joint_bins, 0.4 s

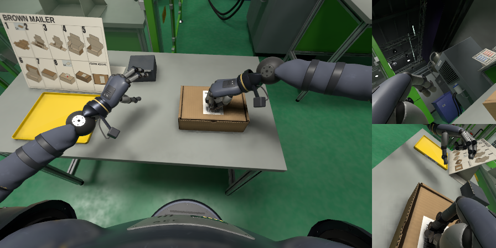R joints 88 44 -107 100 116 -35 -43, 496 -77 896, -1 12 -99, 16 98 12, 0, tips 15 49 121, 22 50 125, 7 49 124, -12 51 122, -28 53 110. L joints 2 56 -25 119 -69 -5 119, 527 191 957, 69 -44 -57, -49 31 -82, 79, tips 15 0 124, 24 -94 125, 7 -93 125, -10 -40 66, -22 -39 60. Torso joints 691. Camera 116 4 1388, 53 3 -85, 6 -100 0

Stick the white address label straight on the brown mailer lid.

143 139 135 139 133 118 137 0 126 114 138 129 138 133 128 134 130 128 130 128 128 130 128 126 128 130 130 127 128 128 208 128 128 128 128 128 128 128 128 128 128 128 128 128 128 128 128
